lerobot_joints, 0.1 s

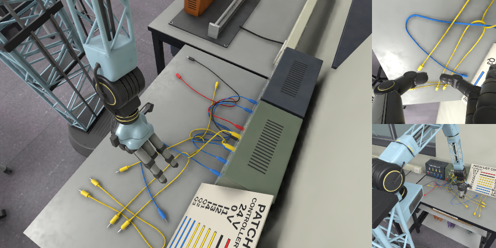R joints 16 62 -13 108 -11 1 0, 602 -331 103, 7 -24 -97, 98 -16 11, 25, tips 0 -25 158, 30 125 157, 0 23 160, -30 124 157. Torso joints 855. Camera 811 -469 712, -15 44 -89, 93 37 3
{"j1.pos": 15.8, "j2.pos": 62.5, "j3.pos": -12.9, "j4.pos": 108.1, "j5.pos": -11.0, "j6.pos": 1.3, "j7.pos": -0.4, "grip.pos": 16, "thumb_x.pos": 0.0, "thumb_y.pos": -25.1, "thumb_z.pos": 157.7, "index_x.pos": 30.3, "index_y.pos": 124.8, "index_z.pos": 157.0, "middle_x.pos": 0.0, "middle_y.pos": 22.8, "middle_z.pos": 160.0, "ring_x.pos": -30.3, "ring_y.pos": 124.4, "ring_z.pos": 156.7, "t1.pos": 854.5}

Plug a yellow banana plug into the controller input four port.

{"j1.pos": 18.0, "j2.pos": 65.4, "j3.pos": -13.0, "j4.pos": 106.4, "j5.pos": -5.1, "j6.pos": 1.8, "j7.pos": 5.4, "grip.pos": 16, "thumb_x.pos": 0.0, "thumb_y.pos": -25.1, "thumb_z.pos": 157.6, "index_x.pos": 30.3, "index_y.pos": 125.2, "index_z.pos": 156.7, "middle_x.pos": 0.0, "middle_y.pos": 23.4, "middle_z.pos": 160.3, "ring_x.pos": -30.3, "ring_y.pos": 124.4, "ring_z.pos": 156.6, "t1.pos": 854.5}
